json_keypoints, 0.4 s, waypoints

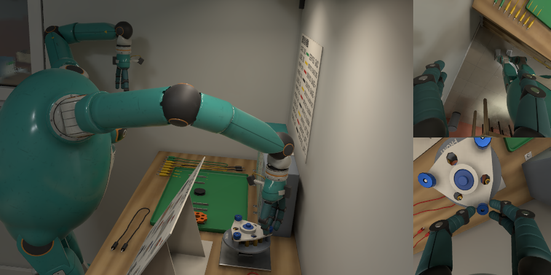R 505 -465 101, 0 0 -100, 80 60 0, 24, tips 0 -21 145, 12 21 147, -12 20 146. L 253 375 298, 0 0 -100, 0 -100 0, 126, tips 0 75 145, 12 -74 147, -12 -74 147. Base. Camera -59 -1386 691, 35 88 -31, 94 -34 7
{"right": {"points": [505.1, -464.8, 220.6, 487.5, -477.8, 100.6, 522.4, -451.6, 100.6], "thumb": [0.0, -20.6, 145.1], "index": [11.5, 20.6, 146.5], "middle": [-11.5, 19.6, 146.4]}, "left": {"points": [252.7, 374.9, 418.1, 252.8, 302.2, 298.0, 252.8, 448.3, 298.3], "thumb": [0.0, 75.1, 145.4], "index": [11.5, -74.0, 146.6], "middle": [-11.5, -74.0, 146.6]}, "base": [0.0, 0.0, 0.000]}

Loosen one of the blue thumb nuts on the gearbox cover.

{"right": {"points": [504.9, -464.4, 221.8, 485.1, -473.8, 101.8, 524.4, -455.0, 101.8], "thumb": [0.0, -20.7, 145.1], "index": [11.5, 19.6, 146.5], "middle": [-11.5, 19.1, 146.3]}, "left": {"points": [252.3, 375.3, 418.6, 252.6, 302.6, 298.4, 252.6, 448.7, 298.8]}, "base": [-0.2, 0.1, 0.000]}
